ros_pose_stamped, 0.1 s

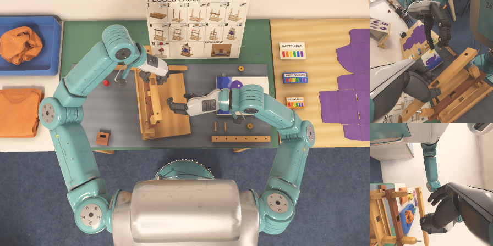R 391 17 384, 44 62 -65, -46 77 43, 44, tips 15 17 124, 24 77 125, 6 76 125. L 466 106 356, -5 22 -97, -8 97 23, 17, tips 18 -31 124, 24 -63 125, 9 -62 125. Base. Camera 178 5 1154, 18 -1 -98, 0 -100 0
right_pose: {position: {x: 0.3910, y: 0.0166, z: 0.3839}, orientation: {x: -0.160, y: 0.893, z: 0.296, w: 0.300}}
right_gripper: {position: 0.0445}
right_thumb: {thumb_x: 0.0152, thumb_y: 0.0171, thumb_z: 0.1243}
right_index: {index_x: 0.0241, index_y: 0.0766, index_z: 0.1252}
right_middle: {middle_x: 0.0064, middle_y: 0.0765, middle_z: 0.1250}
left_pose: {position: {x: 0.4663, y: 0.1061, z: 0.3564}, orientation: {x: 0.045, y: -0.992, z: -0.113, w: 0.022}}
left_gripper: {position: 0.0173}
left_thumb: {thumb_x: 0.0184, thumb_y: -0.0306, thumb_z: 0.1238}
left_index: {index_x: 0.0243, index_y: -0.0635, index_z: 0.1253}
left_middle: {middle_x: 0.0088, middle_y: -0.0624, middle_z: 0.1253}
base: {forward: 0.0000, left: 0.0000, turn_left: 0.000}

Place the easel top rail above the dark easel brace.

right_pose: {position: {x: 0.3912, y: 0.0168, z: 0.3836}, orientation: {x: -0.160, y: 0.893, z: 0.295, w: 0.300}}
right_gripper: {position: 0.0440}
right_thumb: {thumb_x: 0.0154, thumb_y: 0.0169, thumb_z: 0.1242}
right_index: {index_x: 0.0241, index_y: 0.0774, index_z: 0.1250}
right_middle: {middle_x: 0.0063, middle_y: 0.0757, middle_z: 0.1251}
left_pose: {position: {x: 0.4667, y: 0.1101, z: 0.3554}, orientation: {x: 0.077, y: -0.991, z: -0.112, w: 0.008}}
left_gripper: {position: 0.0027}
left_thumb: {thumb_x: 0.0225, thumb_y: -0.0688, thumb_z: 0.1039}
left_index: {index_x: 0.0209, index_y: -0.0444, index_z: 0.1176}
left_middle: {middle_x: 0.0048, middle_y: -0.0413, middle_z: 0.1153}
